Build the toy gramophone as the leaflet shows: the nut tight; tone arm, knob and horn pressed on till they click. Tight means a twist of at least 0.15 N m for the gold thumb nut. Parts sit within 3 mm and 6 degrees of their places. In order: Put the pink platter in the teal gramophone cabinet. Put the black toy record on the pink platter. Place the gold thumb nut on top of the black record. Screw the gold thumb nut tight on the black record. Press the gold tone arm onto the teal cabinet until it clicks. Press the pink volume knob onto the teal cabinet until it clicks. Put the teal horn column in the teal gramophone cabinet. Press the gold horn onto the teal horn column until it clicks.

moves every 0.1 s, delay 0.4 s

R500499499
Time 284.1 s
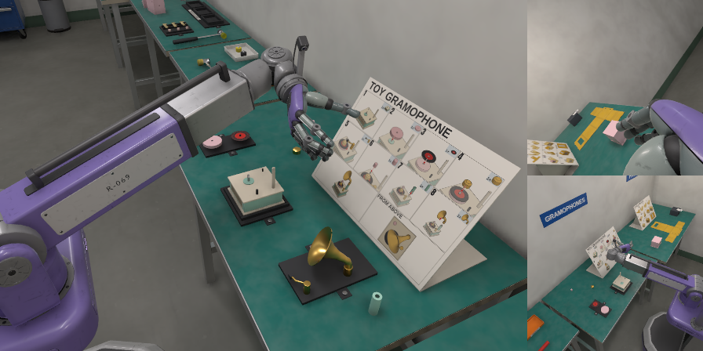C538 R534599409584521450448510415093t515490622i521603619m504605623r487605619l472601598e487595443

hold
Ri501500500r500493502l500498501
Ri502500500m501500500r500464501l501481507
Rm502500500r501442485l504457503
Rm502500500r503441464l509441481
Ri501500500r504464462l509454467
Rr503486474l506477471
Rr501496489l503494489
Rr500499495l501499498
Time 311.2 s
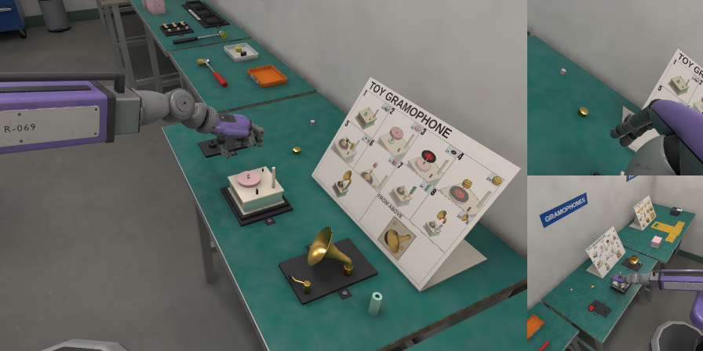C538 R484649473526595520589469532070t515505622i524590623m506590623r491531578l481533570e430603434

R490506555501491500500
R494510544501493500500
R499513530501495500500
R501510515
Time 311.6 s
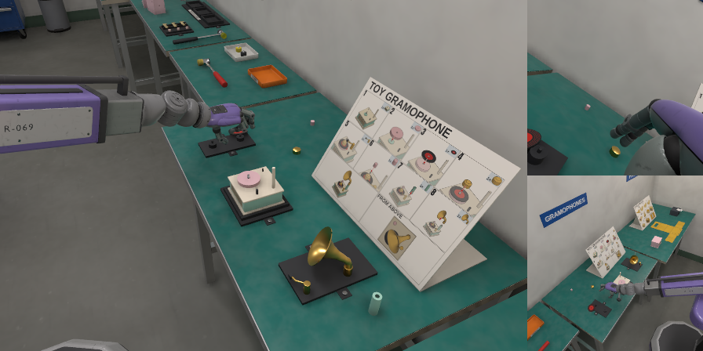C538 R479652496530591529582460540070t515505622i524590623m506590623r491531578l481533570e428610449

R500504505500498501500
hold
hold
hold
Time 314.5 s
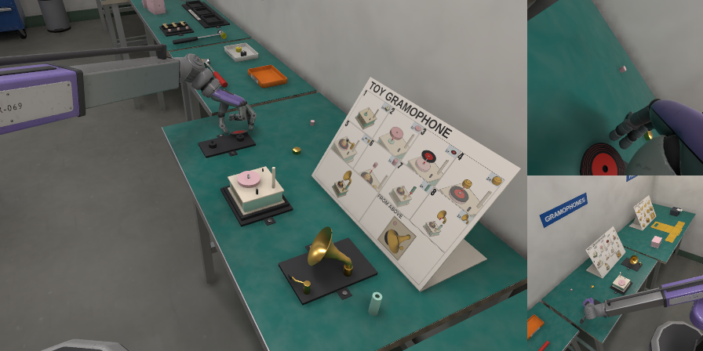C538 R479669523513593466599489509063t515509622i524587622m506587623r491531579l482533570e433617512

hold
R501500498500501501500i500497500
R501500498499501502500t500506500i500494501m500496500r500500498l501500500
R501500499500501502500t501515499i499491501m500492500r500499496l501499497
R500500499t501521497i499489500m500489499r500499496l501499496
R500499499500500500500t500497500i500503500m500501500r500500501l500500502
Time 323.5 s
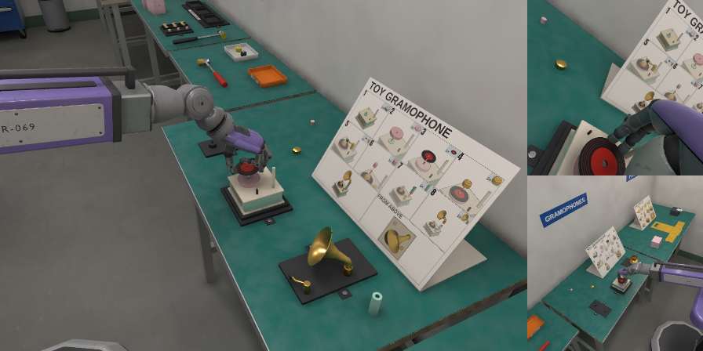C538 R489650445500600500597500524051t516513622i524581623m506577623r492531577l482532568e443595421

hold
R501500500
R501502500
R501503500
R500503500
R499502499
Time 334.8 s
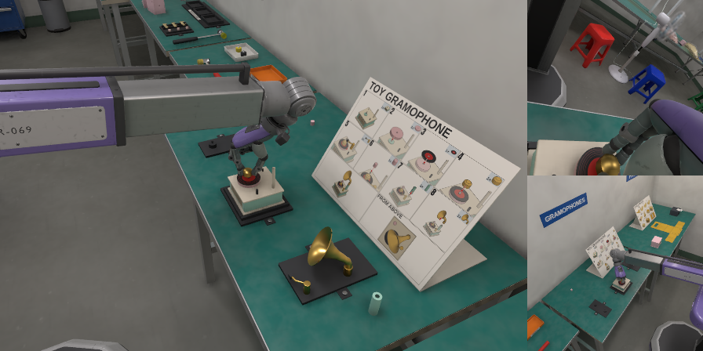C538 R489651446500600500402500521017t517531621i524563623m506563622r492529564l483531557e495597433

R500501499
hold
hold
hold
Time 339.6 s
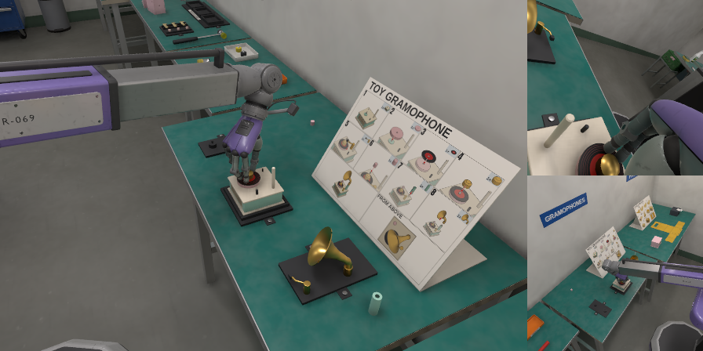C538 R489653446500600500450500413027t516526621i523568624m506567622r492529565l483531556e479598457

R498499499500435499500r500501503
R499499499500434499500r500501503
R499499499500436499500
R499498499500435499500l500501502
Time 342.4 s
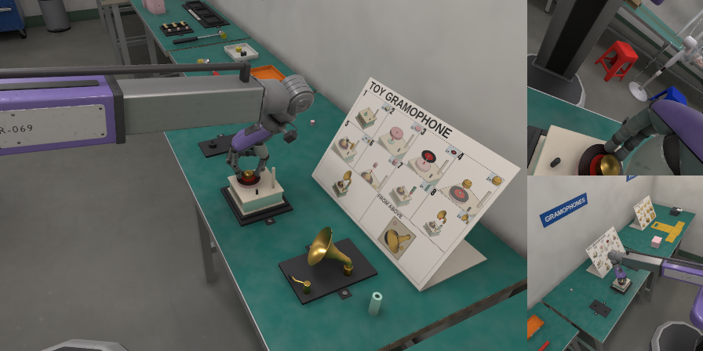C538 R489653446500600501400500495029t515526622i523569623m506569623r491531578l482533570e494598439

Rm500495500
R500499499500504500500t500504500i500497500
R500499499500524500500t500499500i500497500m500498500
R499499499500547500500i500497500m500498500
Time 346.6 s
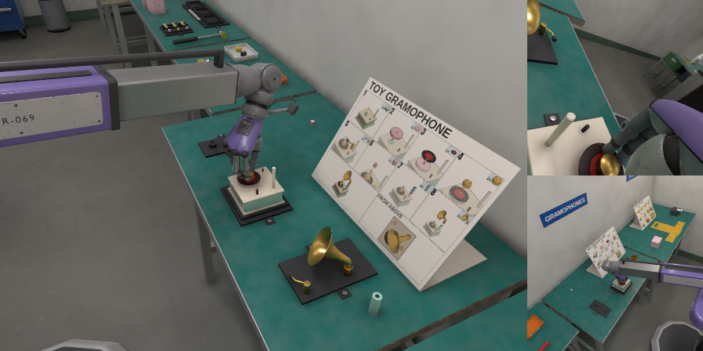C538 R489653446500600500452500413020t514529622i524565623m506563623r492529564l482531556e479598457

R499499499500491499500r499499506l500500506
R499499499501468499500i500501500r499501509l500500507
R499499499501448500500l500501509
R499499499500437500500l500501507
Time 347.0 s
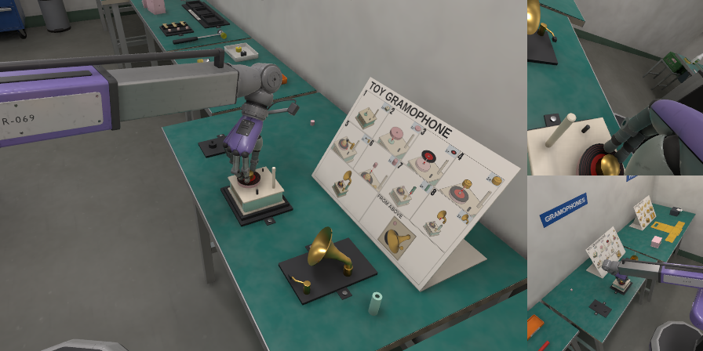C538 R489653446500600500452500413027t515526622i524568623m506567623r493529564l482531556e479598457

R499499499499435499500r500501503l500501504
R498499498500436499500r500501503l500501502
R498499498500436499500l500501502
R499498498500436499500r500501502
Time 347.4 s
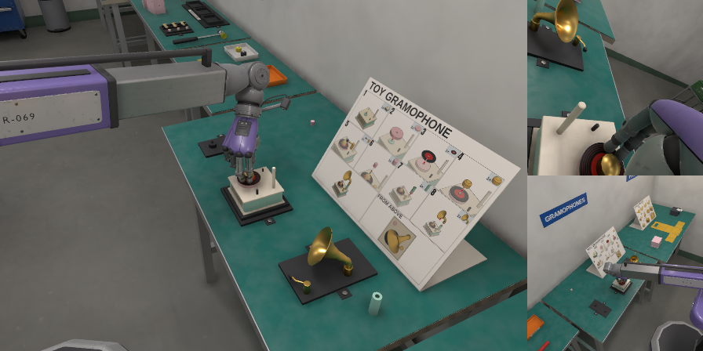C538 R489653446499600501497501400028t515526622i524569623m506569623r491530574l482532566e465598457

R500499499501435499500
R499499499501436499500l500500501
R499499498502437499500l500500502
R500498498502443498500
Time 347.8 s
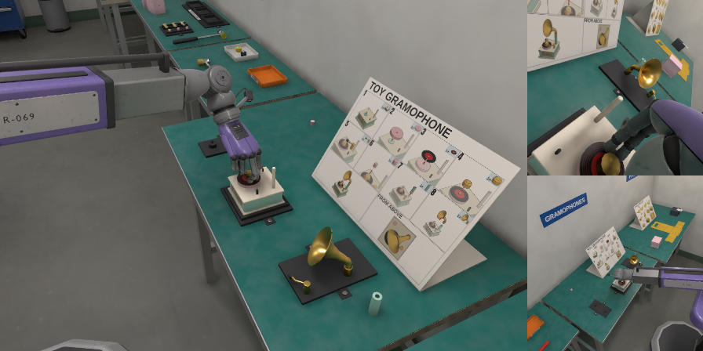C538 R489653446499600500575501434028t515526622i524569623m506570623r491531577l482533569e446597443

R501498498502448499500
R501498498501451499500
R501499499502451500500
R501499499502449500500
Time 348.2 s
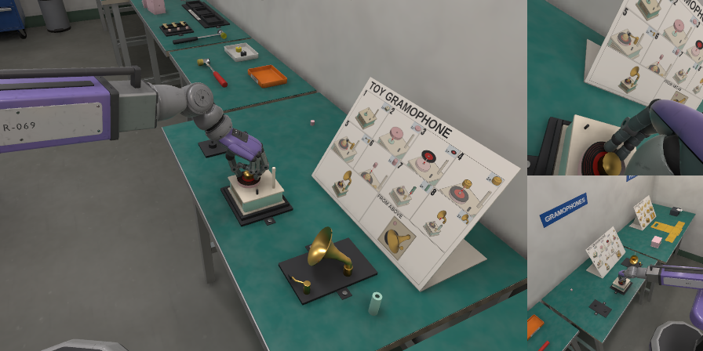C538 R489653446499600499599502514028t515526622i524569623m506569623r492531578l482533570e443597423

R501499499502444500500
R500498499501438500500
R500498500501436501500
R500499500501436501500
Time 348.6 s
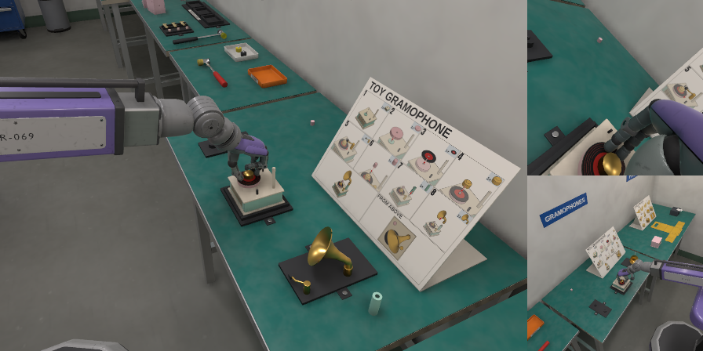C538 R489653446500600499568501573028t515526622i524569623m506569623r492532579l482533570e453597412

R501499499501435502500
R500499499500436502500
R500499500500436501500
R500499500500435501500
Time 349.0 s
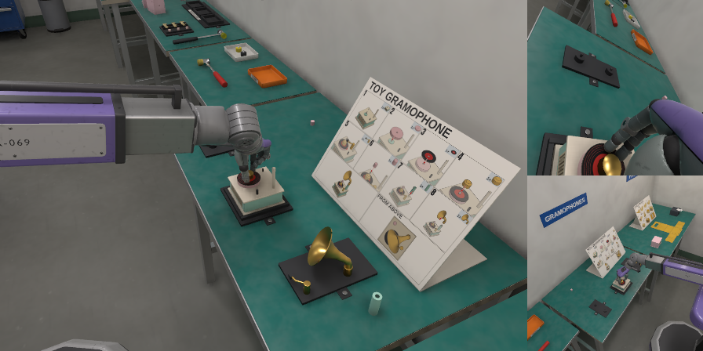C538 R489653446501600499492501600028t515526622i524569623m506569623r492532579l482533570e474598411

R500499499499435501500
R500498499499442501500
R499498500499462501500
hold
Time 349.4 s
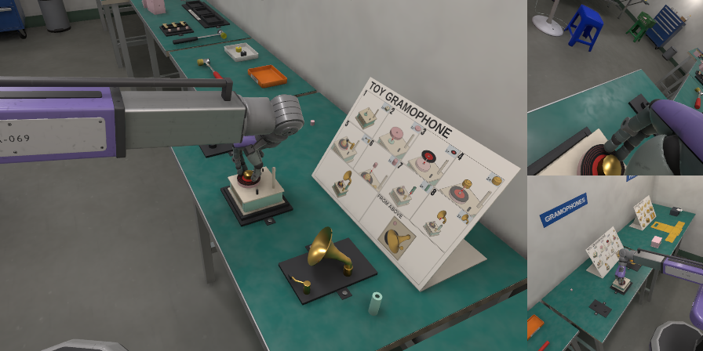C538 R489653446502600501418501557028t515526622i524569623m506569623r492532579l482533570e492598426

hold
R500499499499500501500
Rt500503500i500497500m500496500
R501498500t500504500i500496500m500495500
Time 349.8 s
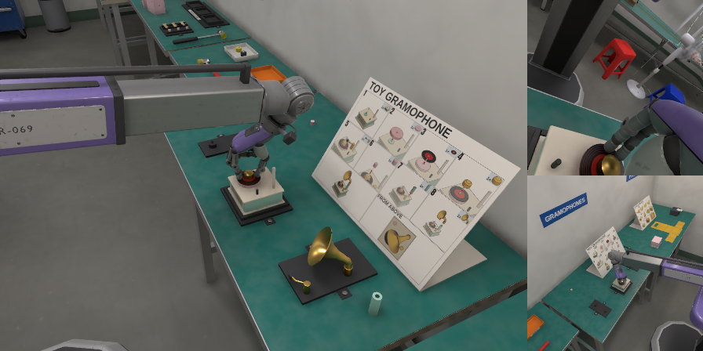C538 R489653446501600501400501495028t515526622i524569623m506569623r492532579l482533571e494598439

Rt500504500i500495500m500495500
R500498499500504500500t500504500i500496500m500496500
R499499499500524500500t500501500i500499500m500499500r500500499
R499499499500547499500t501510497i499496499m500496498r500499497l501499498
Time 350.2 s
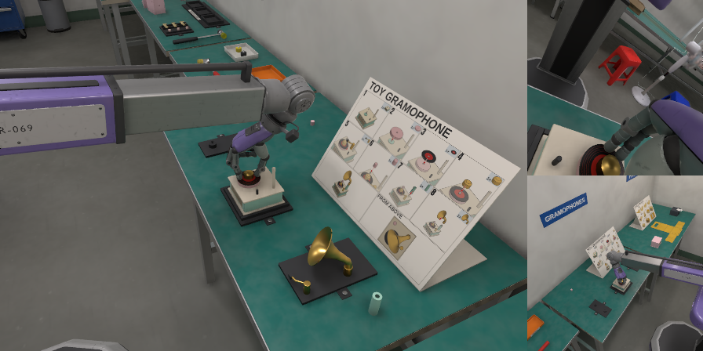C538 R489653446500600500400500495025t515527622i524568623m506567623r492532579l482533571e495599440

R499499498500561500500t502518493i499492497m500492496r500499496l501499496
R499499498501565500500t503521492i498490497m500491496r500499496l502499496
R499498498501565500500r500499496l502499496
R499498498501564499500t504520492i498489497m499490496r500499496l502500496
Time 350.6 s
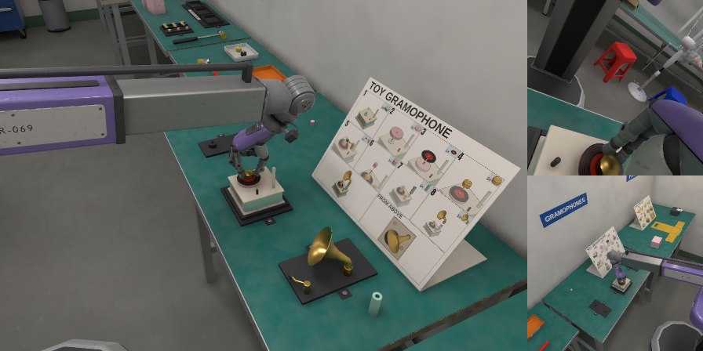C538 R489653446500600500401500515020t515529622i524564623m506564623r492532578l482533570e495598433

R499498498501564499500r500499496l501499496
R499498498501565499500r500499496l501499496
R499498498500565499500m500491497r500499496l500499496
R499498498500565499500r500499496
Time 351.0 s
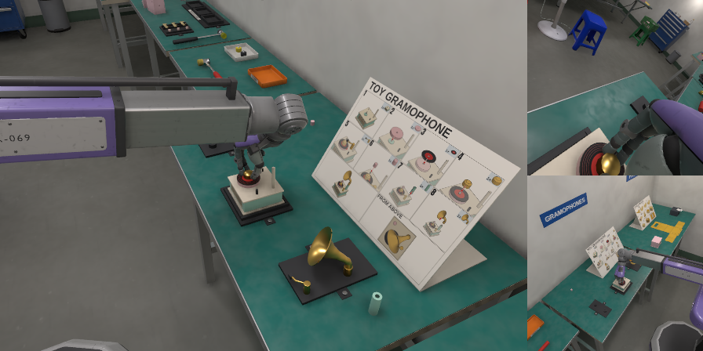C538 R489653446499600499448501585016t514532621i524564622m506562622r492530574l483531565e482598414

R499498499500559498500r500499496
R499498500500553498500i498488497r500500496l500501499
R499498500500550498500
R499499500500549499500
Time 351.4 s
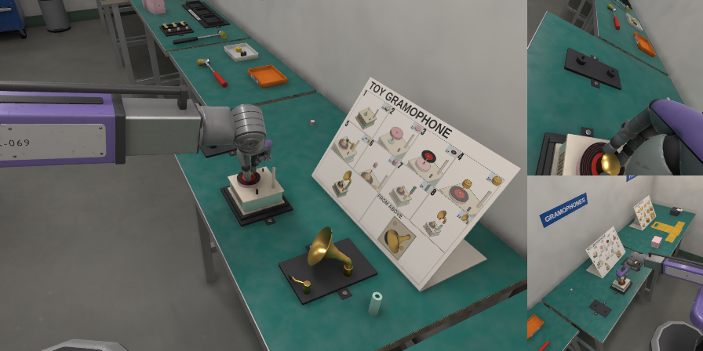C538 R489653446499600499533502595015t515532621i524564622m506562622r492529569l484530560e459597410

R499499500500549499500r500500497l501500499
R500499500499554499500
R501499499499560499500
R501498499498564499500t503519493i498489497m500492497
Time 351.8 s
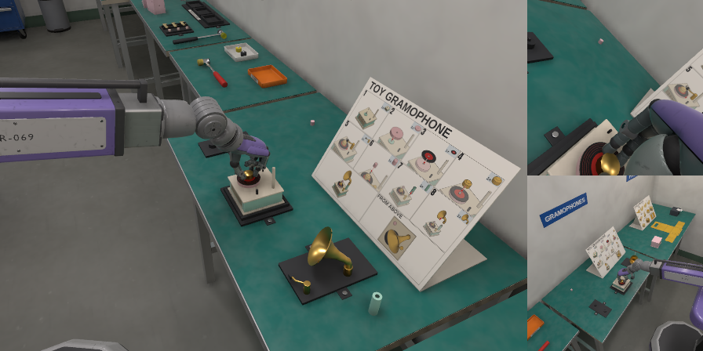C538 R489653446499600500588501548015t515532621i524563623m506561622r492529566l483531557e445597418

R501498500498564499500
R501499500498565500500
R501499500499565500500t502516494i498491498m500494498
R500499499499565501500t502515494i498492498m500495498
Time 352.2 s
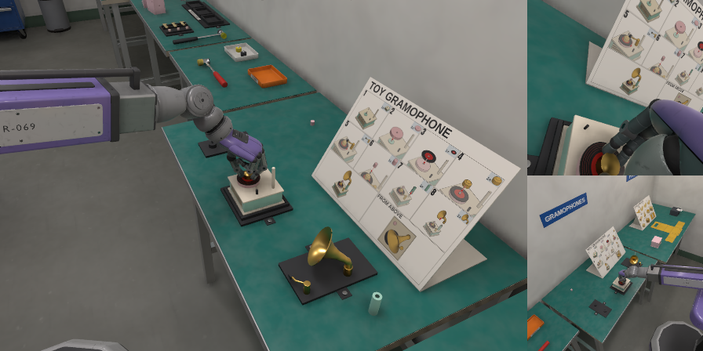C538 R489653446499600501597501474015t515532621i524563623m506561622r492528565l484531556e443597436

R500499499499564501500t503515495
R500499499499565501500
R501499499499564501500t503516494
R501499499500544501500
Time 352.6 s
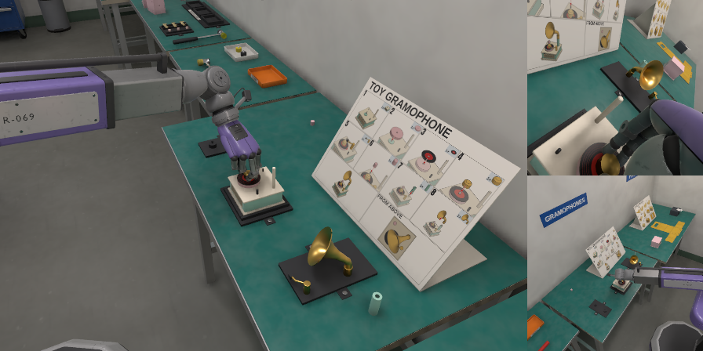C538 R489653446501600501542501409016t514532621i524563623m506562622r492528565l484531556e458598454

R501498499500521501500
Rt504518493i498489497m500492496
Rt504517494i499490498m500493497
Rt503513495i499492498m500495498
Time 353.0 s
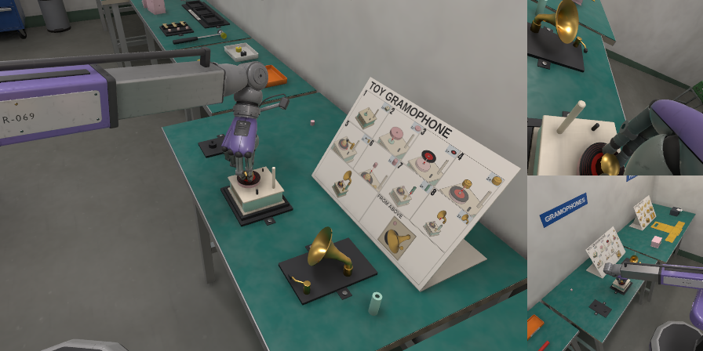C538 R489653446501600500459500409016t514532621i524563623m506562622r492528565l484531556e478599458

hold
R500499498t502511496i498493498m500496498
Rt501505499i499497500m500498500r500500499
Rt501500500i501500500m501500500r500500501
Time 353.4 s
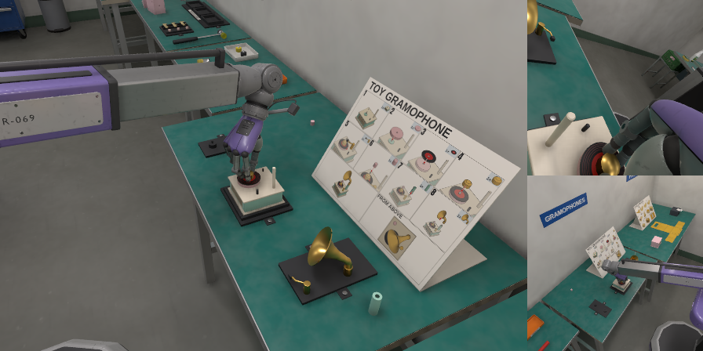C538 R489653446500600500450500413016t515532621i524563623m506562622r492528565l484531556e480599458

Rt500499500i500501500m500501500r499500500
Ri500501500r500500499
Rt500500499i500501500m500501500r500500499
Rt500498500i500503500m500502500
Rt501496500i500504500m500505500
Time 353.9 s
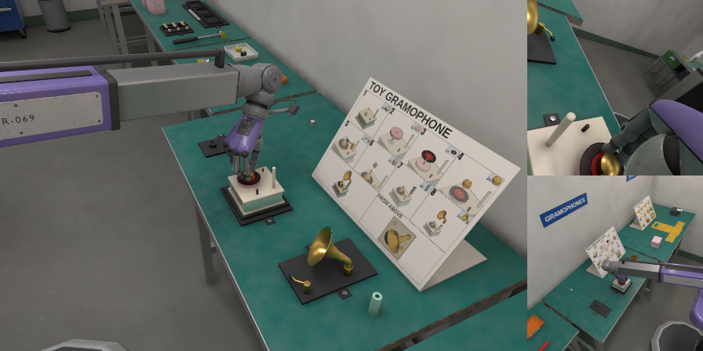C538 R489653446500600500450500413020t514529622i524565623m505563622r492528565l484531556e480599457

hold
Rt500498500r500500502l500500502
R499499499500498500500r499501505l499500505
R499499499500480500500m501501500r499501505l499501510
R499499499500457500500l499501507
R498499499500441500500r500502505
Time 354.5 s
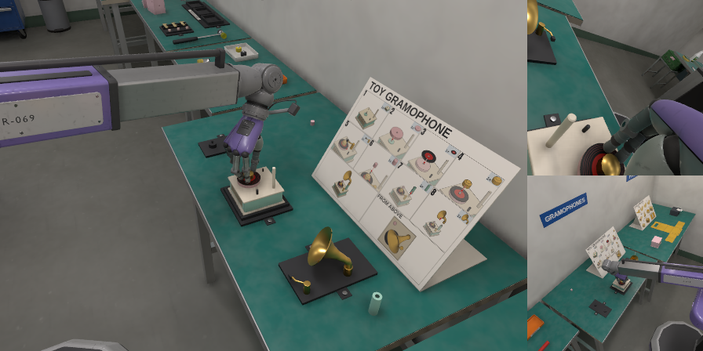C538 R489653446500600500450500413028t515526622i524569623m505568622r492528565l484531556e480599457

R499499499500436500500r500502505l500501502
R499499498500434500500r500501503l500501502
R499499498500434499500r500501503l500501505
R498498498501434499500
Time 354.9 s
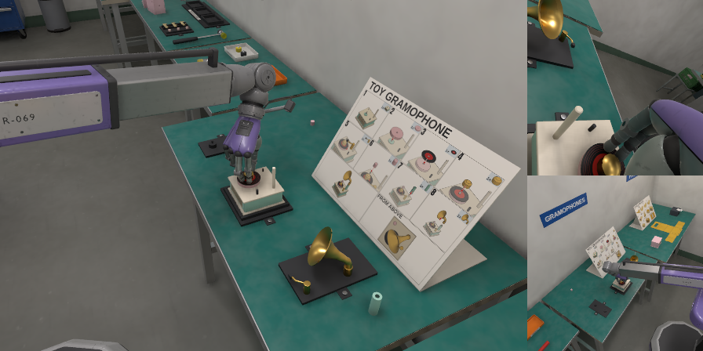C538 R489653446500600500484500401028t515526621i524569623m506569623r492529572l482531564e468598458

R499498499501436499500r500500502l500500504
R499499499501436499500l500500502
R499499499501436499500
R499498498501440499500
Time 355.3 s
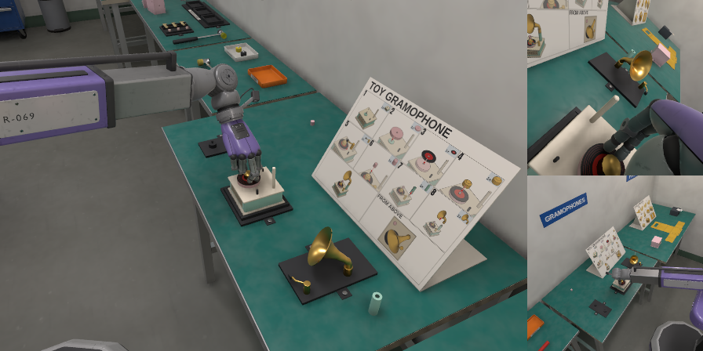C538 R489654446499600500567501426029t515526621i524569623m506569623r492531577l482532568e448598445

R500498498502445499500
R500499498502449499500
R501499498502451499500
R501498499502451500500
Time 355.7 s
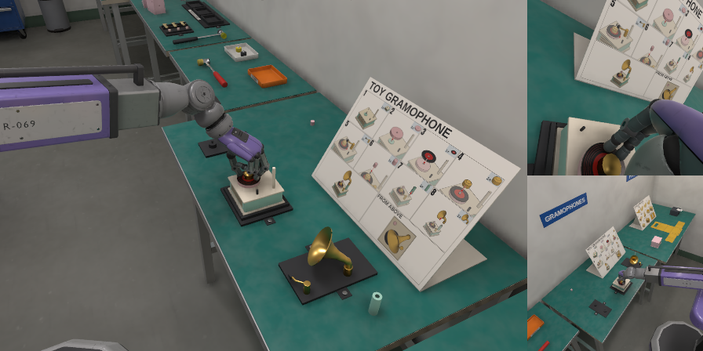C538 R489653446498600499600502503029t515526621i524569623m506569622r492531578l482532570e443597426

R501498499501447500500
R500499499501441501500
R500499499501437501500
R501499499502435501500
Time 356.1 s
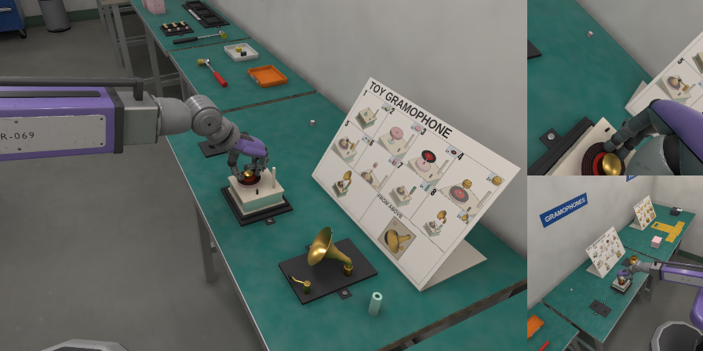C538 R489653446500600499574501567029t515526621i524569623m506569622r492531578l482532570e451597413

R501499499502435501500
R500499500501435502500
R500498500500435502500
R500499500499435501500
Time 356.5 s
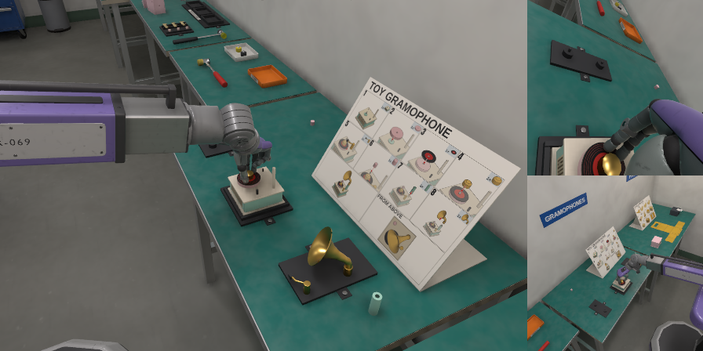C538 R489653446501600498504502600029t515526621i524569623m506569622r492531578l482532570e471597410

R500499499499435501500
R499499500499435501500
R499498500499451502500
R499498500499475502500
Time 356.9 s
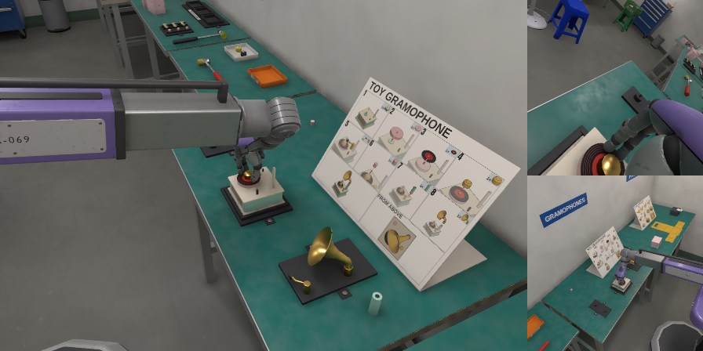C538 R489653446501600500425501567029t515526621i524569623m506569622r492531578l482532570e491598423

hold
R499499499500499500500
hold
hold
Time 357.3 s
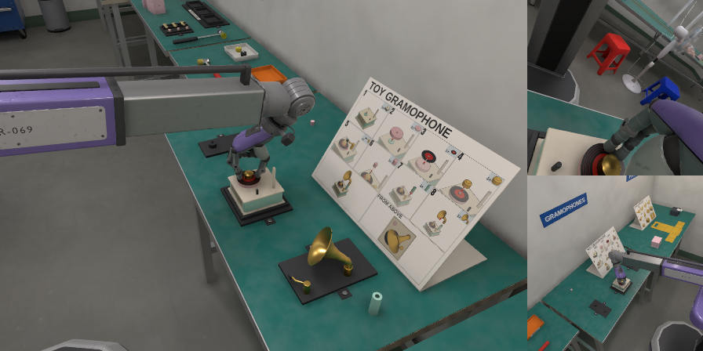C538 R489653446500600500400500497029t515526621i524569623m506569622r492531578l482532570e495599439

R500499499t500501501i499496500m500499501
Rt500504500i499493499m500496500
Rt500505500m500495500
R500499499500504500500t500505500i500497500m500495500
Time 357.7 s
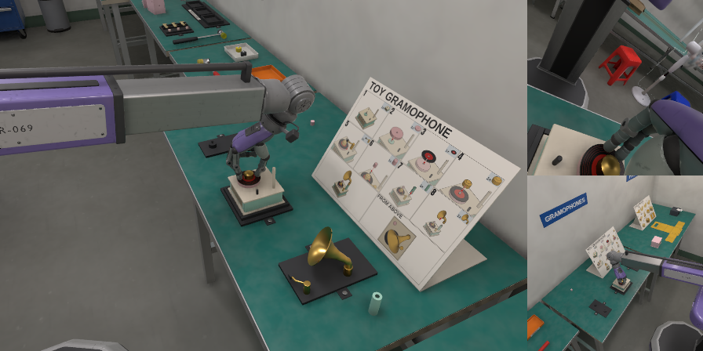C538 R489653446500600500400500495029t515526621i524569623m506569622r492531578l482532570e495599439

R500499499500524500500t501500500i500501500m499500500
R500499499500547500500t501508497i500496499m500497498r500500498l501500499
R500499498500560500500t502516495i499491498m500493497r500499496l501499496
R500498498501564500500t503521492i498489497m500490496l502499496
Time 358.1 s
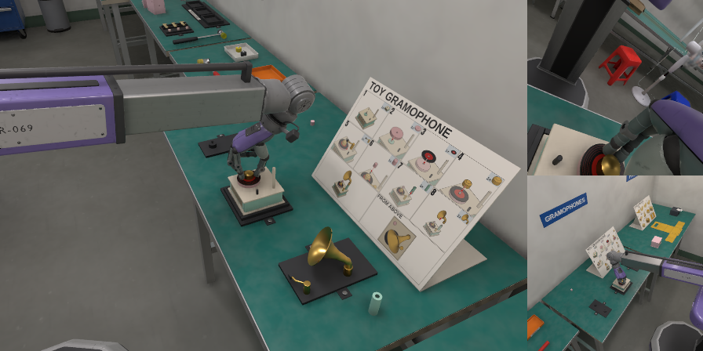C538 R489653446500600500400500495021t515529622i523564623m506565623r492531578l482532570e495599439

R500498499501565499500r500499496l502499496
R499498499501566499500t503520492i498488497m499489496r500499496l502500496
R499499499501566499500r500499496l501499496
R499499499501565499500r500499496l501499496
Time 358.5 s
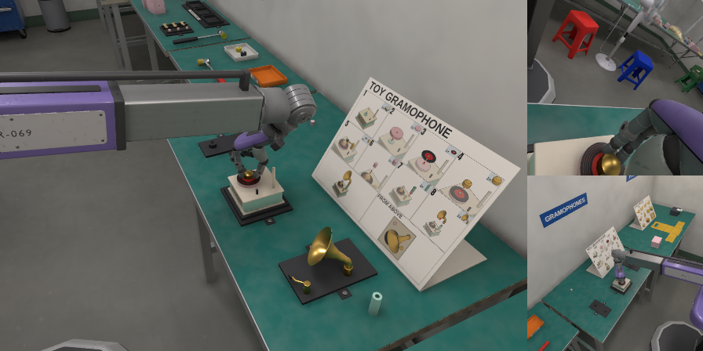C538 R489654446500600499416501554017t515531621i524563623m506564622r492531576l482531568e491598422

R499498499501564499500r500499496l501499496
R499498499501564499500r500499496
R499499499500560499500r500499496
R499499499500554498500r500499496l500501499
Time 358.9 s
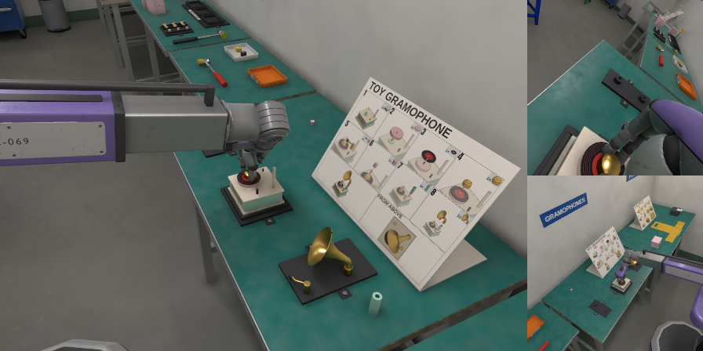C538 R489653446499600499489501599016t515531621i524563623m506563622r492529572l484530562e471598410

R499498499500550498500
R499498499500549498500
R500498499500550499500r500500497l500501499
R500499499499554499500
